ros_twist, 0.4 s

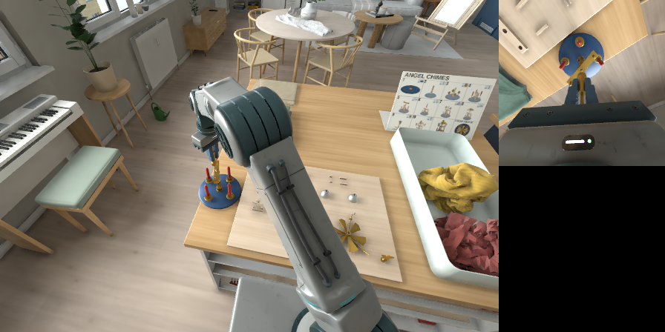R 530 387 211, -1 0 -100, -86 50 1, 11. Base. Head 10 48. Camera 1 164 783, 66 12 -74, 17 -99 0

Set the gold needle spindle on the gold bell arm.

twist: {linear: {x: -0.004, y: -0.006, z: -0.018}, angular: {x: 0.00, y: 0.00, z: 0.00}}
gripper: {position: 0.000}
cmd_vel: {linear: {x: 0.000, y: 0.000}, angular: {z: 0.000}}
head: {pan: 0.00, tilt: 0.00}
